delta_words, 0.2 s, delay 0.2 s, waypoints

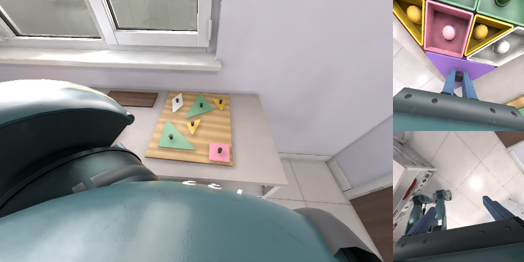R 461 215 -127, 0 100 0, 77 0 -64, 110. L -447 460 324, 0 100 0, 84 0 54, 16. Base. Head 40 50. Camera 525, 0 77 64, 100 0 0

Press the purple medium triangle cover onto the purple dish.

R right 0 L down 4 ccw 1 close 16 B500500500 E497499
